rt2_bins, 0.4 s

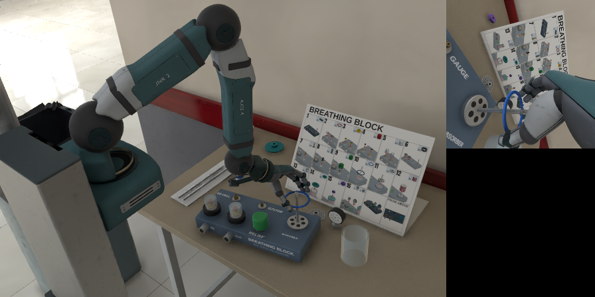R 472 -230 152, 10 -52 -85, 99 10 5, 72, tips 15 4 125, 21 91 125, 4 90 125. Base. Camera -354 -816 996, 58 61 -54, 66 -74 -12

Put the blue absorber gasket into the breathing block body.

0 128 129 85 128 128 128 66 128 128 128 128 128 128 128 128 128 128 128 128
